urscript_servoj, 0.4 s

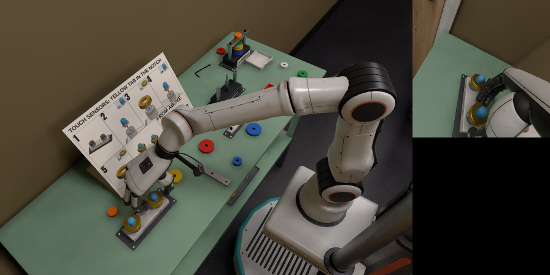R joints -29 5 111 21 44 -69, 497 345 915, 1 -2 -100, 42 91 -2, 60, tips 21 26 176, 34 107 178, 9 107 178, -14 57 94, -30 55 84. Torso joints 383. Camera 134 556 1749, 35 -47 -81, -82 -57 -2
servoj([-0.5053, 0.0839, 1.9378, 0.3748, 0.7732, -1.2109])
rq_move(143)
set_thumb([0.021, 0.026, 0.176])
set_index([0.034, 0.107, 0.178])
set_middle([0.009, 0.107, 0.178])
set_ring([-0.014, 0.057, 0.094])
set_little([-0.030, 0.055, 0.084])
set_torso([0.383])

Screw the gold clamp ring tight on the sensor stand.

servoj([-0.4270, 0.2499, 1.7354, 0.3747, 1.2257, -1.8995])
rq_move(142)
set_thumb([0.021, 0.025, 0.176])
set_index([0.033, 0.108, 0.178])
set_ring([-0.014, 0.057, 0.093])
set_little([-0.031, 0.056, 0.084])
